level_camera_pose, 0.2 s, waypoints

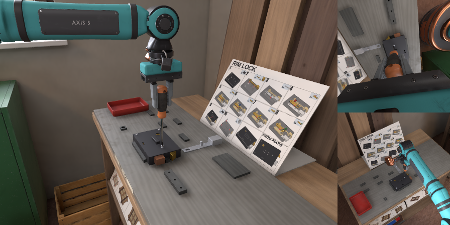R -20 268 675, 1 100 -1, -91 0 -41, 33. Camera 478, 0 41 91, 100 0 0
R495567419501600499409500459033

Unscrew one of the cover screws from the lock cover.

R495567419500600500433500426023
